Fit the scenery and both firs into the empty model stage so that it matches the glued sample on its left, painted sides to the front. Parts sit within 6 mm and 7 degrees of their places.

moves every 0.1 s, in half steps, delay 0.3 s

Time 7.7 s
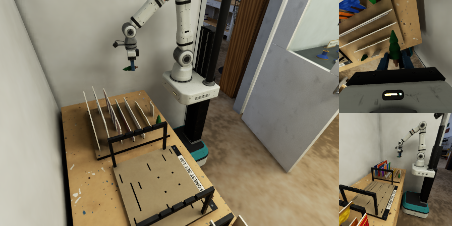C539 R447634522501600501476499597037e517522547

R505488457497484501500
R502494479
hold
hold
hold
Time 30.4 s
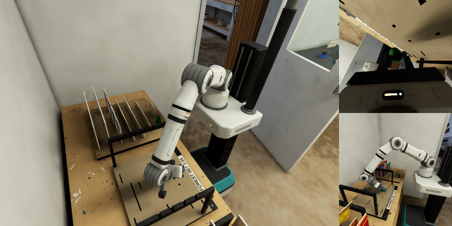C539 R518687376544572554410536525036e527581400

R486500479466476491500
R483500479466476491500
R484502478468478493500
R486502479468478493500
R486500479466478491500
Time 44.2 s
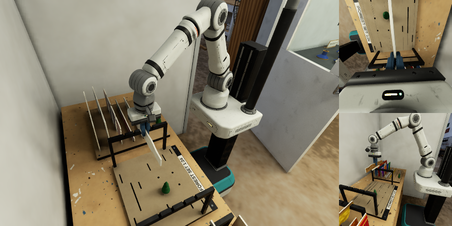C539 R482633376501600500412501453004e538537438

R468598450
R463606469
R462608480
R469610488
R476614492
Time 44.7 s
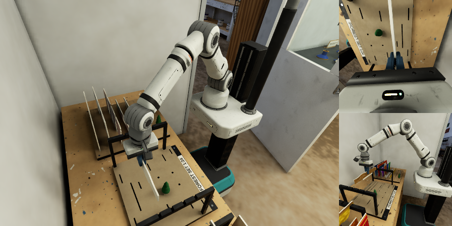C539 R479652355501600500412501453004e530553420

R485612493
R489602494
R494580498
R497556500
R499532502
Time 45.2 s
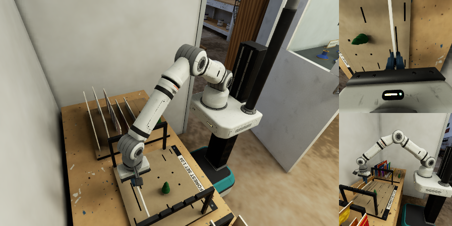C539 R473680351501600500412501453004e520571411

R500518500
R500508500
hold
hold
hold
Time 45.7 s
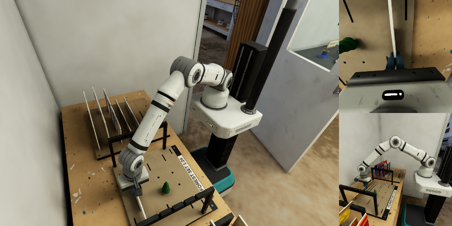C539 R472694351501600499412501453004e518579407

R500500500
R499502502
R499506502
R499508502
R500508500
R500508500
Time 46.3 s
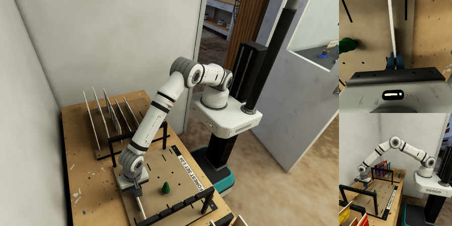C539 R472694351501600499412501453004e517579407

R499510502
R499510502
R500510500
R502508501
R502506501
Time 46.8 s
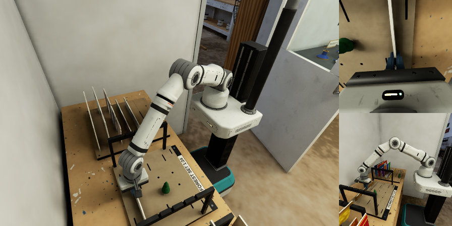C539 R471697351501600499412501453004e517581407

hold
hold
R500500500500500500514
R500500500500500500506
hold
hold
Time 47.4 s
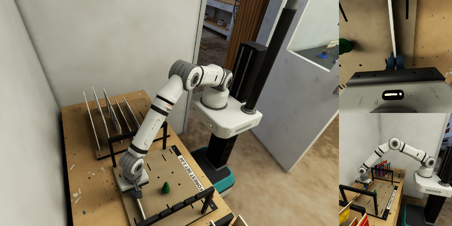C539 R471698351501600499412501453004e517582407

R500496500
R500478500
R502456501
R502426504
R503406512500500500516
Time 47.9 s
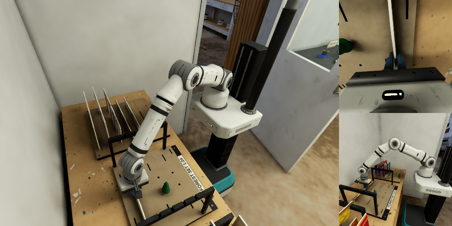C539 R471698351501600499412501453010e517582407

R502394530
R505398552
R507408569
R510418579
R510426589
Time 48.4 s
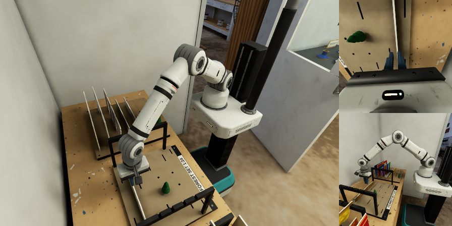C539 R472677355501600499412500453015e520569412

R509430596
R509436599
R511440600
R514448602
R512456608
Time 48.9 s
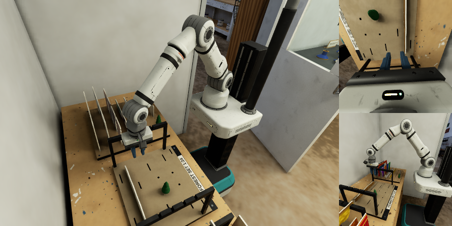C539 R474657376501600499412500453026e527548429

R511468615
R509480619
R506492619
R503500619
R500510617
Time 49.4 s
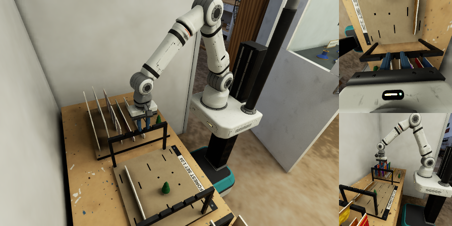C539 R477646404501600499412500453026e536534447

R499516616
R500518614
R503518614
R503518614
R504522612
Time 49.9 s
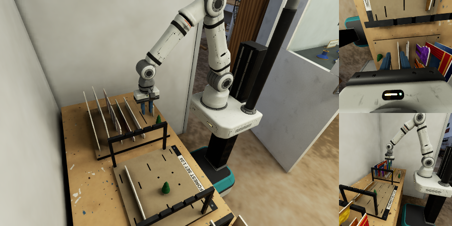C539 R478648433501600499412500453026e540529461

R503526614
R503530614
R503536616
R503542614
R502554605
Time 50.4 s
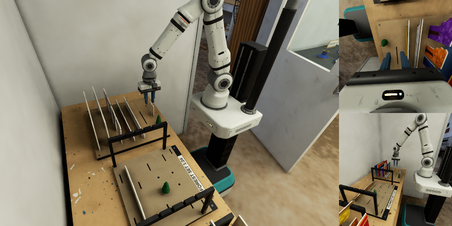C539 R479653462501600499412500453026e541527472

R500564594
R500574571
R500574546
R500560520
R499540507
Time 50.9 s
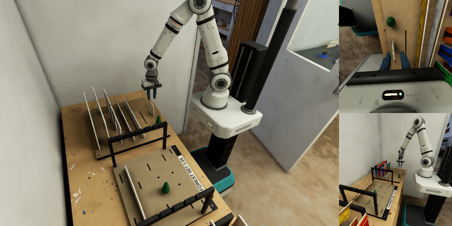C539 R480666488501600499412500453026e532531482

R500518503
hold
R500500500
hold
hold
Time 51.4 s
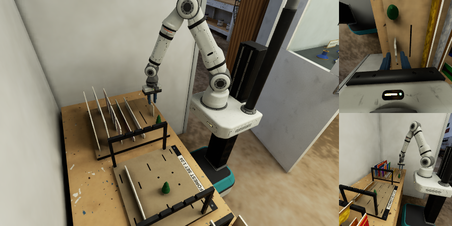C539 R480677492501600499412501453026e521537486

R498512499
R498526499
R497544500
R499552502
R500548503
R502536501
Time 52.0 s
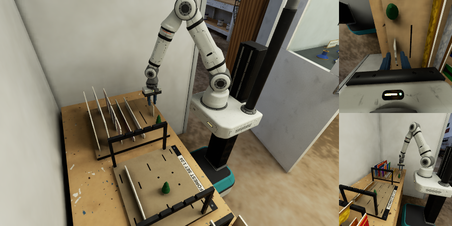C539 R480681492501600499412501453026e519539486

R500520500
hold
R500500500
R502500501500500500474
hold
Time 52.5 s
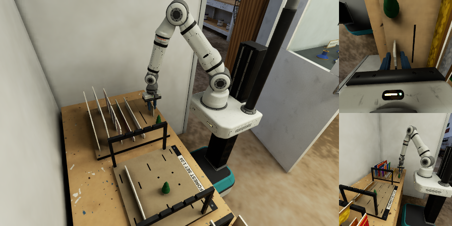C539 R479690492501600499412501453026e510545488

R500500500
hold
hold
hold
hold
hold
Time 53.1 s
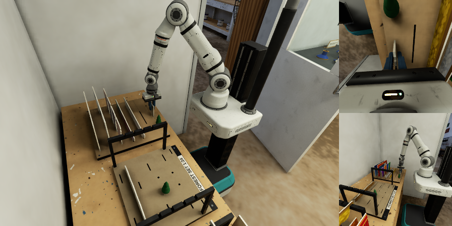C539 R479690492501600499412501453007e510545488

R500496500
R500482500
R500464500
R502438494
R502418484
R500408462
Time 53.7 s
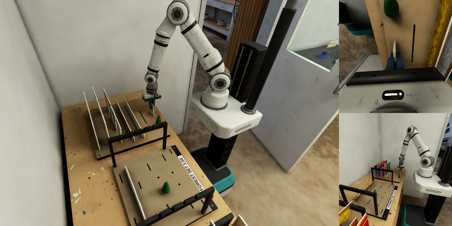C539 R479688492501600499412501453004e511544488

R498408440
R502416420
R506426408
R507434404
R503438401
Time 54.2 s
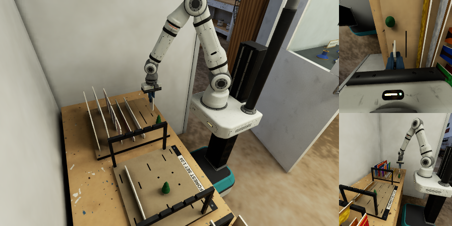C539 R479667483501600500412501453004e528533482

R503438398
R504438397
R504440394
R503442396
R503444396
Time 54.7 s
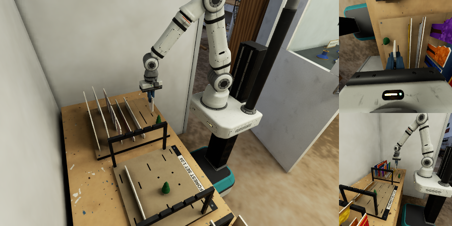C539 R481650458501600500412501453004e543527472

R501444394
R502446390
R503452388
R501464384
R498478382
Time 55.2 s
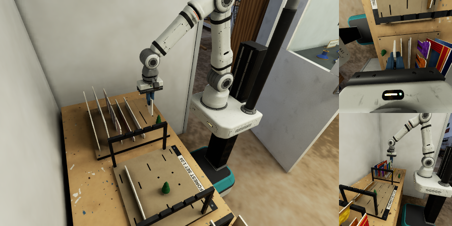C539 R482635432501600500412501453004e550525467

R497500381
R497520384
R492542390
R486560398
R483578411
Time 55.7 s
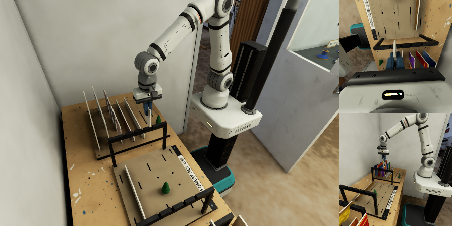C539 R482629403501600500412501453004e546528456

R485590422
R483596431
R482600435
R481604440
R485608445
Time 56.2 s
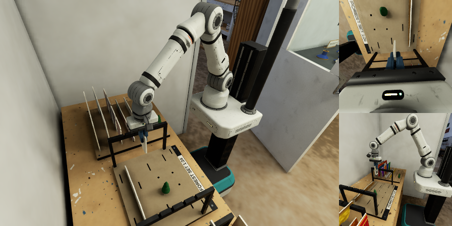C539 R479647379501600500412501453004e535539437

R489608456
R492604468
R495586481
R497564490
R500538497
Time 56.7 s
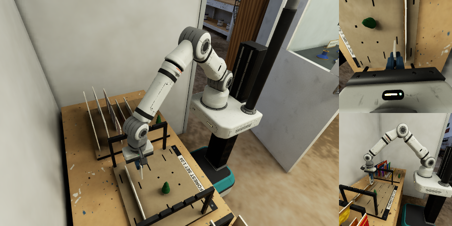C539 R475673365501600500412501453004e524556421

R500520500
R500508500
hold
hold
hold
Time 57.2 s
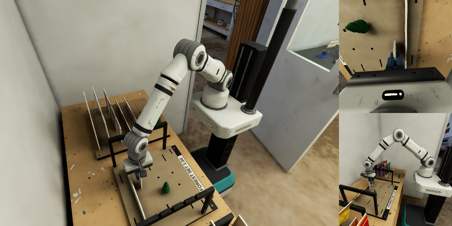C539 R475685363501600499412501453004e520566415

R500500503
R500504503
R500508503
R502510501
R502508501
R502508501
R500508500
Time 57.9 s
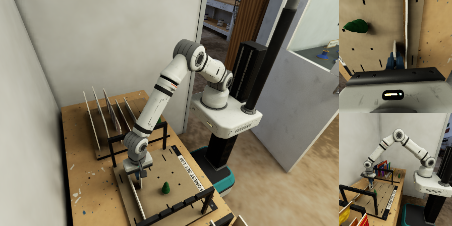C539 R475686364501600499412501453004e520566415

R499508502
R499508502
R499508502
R500508500
hold
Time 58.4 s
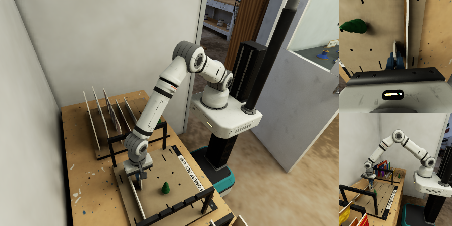C539 R475688364501600499412501453004e519567415

hold
hold
R502500501500500500514
R502500501500500500506
hold
hold
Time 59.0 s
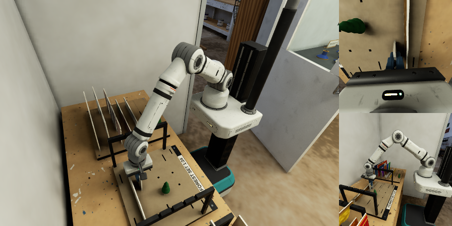C539 R475690364501600499412501453004e519568414

R500488500
R500468500
R499438502
R500412503
R503398512500500500540
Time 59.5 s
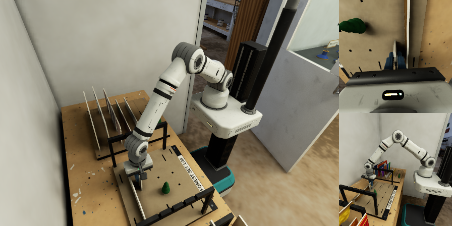C539 R475689364501600499412501453010e519568414

R508396532500500500540
R514404557500500500540
R517414576500500500535
R520428592
R522438598
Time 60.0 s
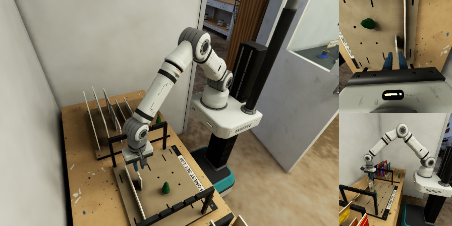C539 R475668367501600499412500453021e525555422

R521448603
R517456605
R516468609
R517480615
R516496619
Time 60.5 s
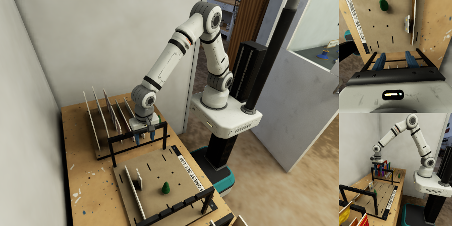C539 R480650389500600498412500453056e535538441

R516512619
R515526618
R516532616
R514536615
R515542611
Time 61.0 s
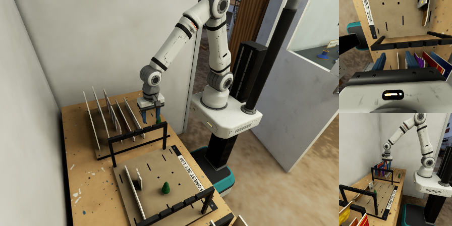C539 R484647418501600498412500453056e543529457

R515548608
R516554606
R515562601
R513572591
R510580571
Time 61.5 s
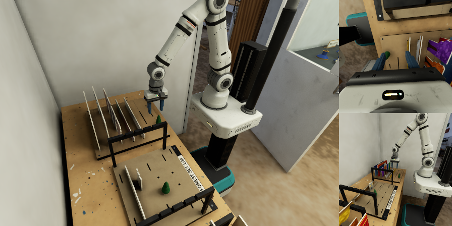C539 R488656446501600498412500453056e543527467

R506582548
R504572524
R503552510
R503528502
R502510501
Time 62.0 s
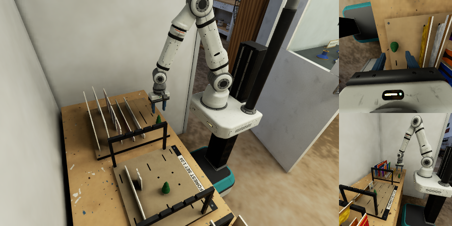C539 R492674466501600498412500453056e529532472

R500502500
hold
hold
R500518500
R500540503
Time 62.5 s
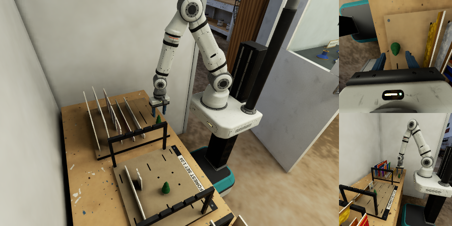C539 R492682468501600499412500453056e521537472

R500566503
R500576503
R502568501
R500550500
R500526500
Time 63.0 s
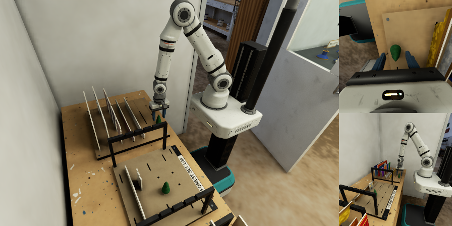C539 R492691468501600499412500453056e514542471

hold
hold
R500498500500500500460
R500500500500500500460
R500500500500500500460
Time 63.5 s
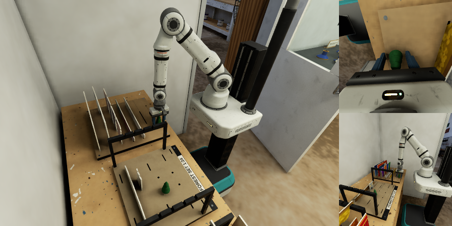C539 R492700468501600499412500453056e504551470

R500500500500500500460
R500498500500500500462
hold
hold
R500486500
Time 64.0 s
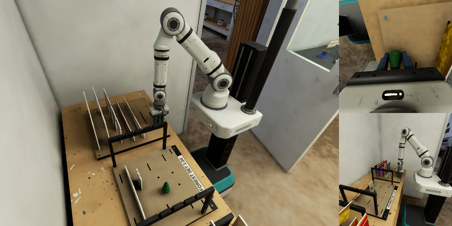C539 R492700468501600499412500453037e504551470

R501468498
R502442497
R503422490
R504406475
R511400460
R512400449
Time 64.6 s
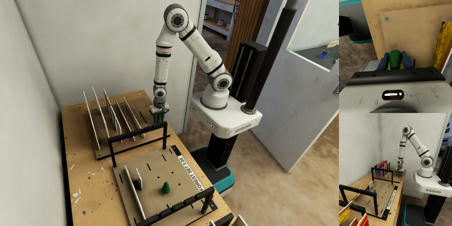C539 R492694468501600499412500453037e509546470

R511404443
R514406437
R519408431
R521410425
R520414422
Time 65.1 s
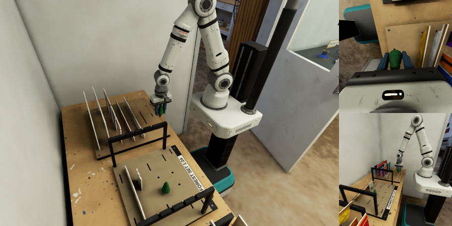C539 R494669458500600499412500453037e536530468

R520424419
R519436414
R524450404
R526466396
R529492391
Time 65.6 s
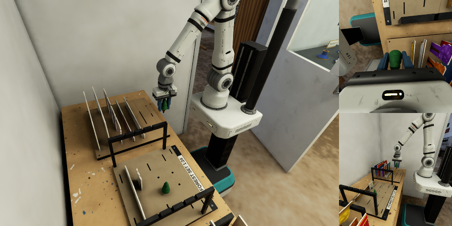C539 R499647439500600500412500453037e557523469

R526518391
R523544399
R520564409
R520582419
R518592428
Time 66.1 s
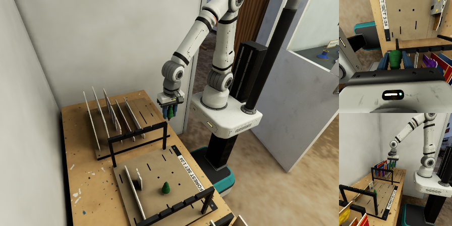C539 R506641414501600500412500453037e558524462

R516598437
R514604443
R512608446
R509610449
R506604459
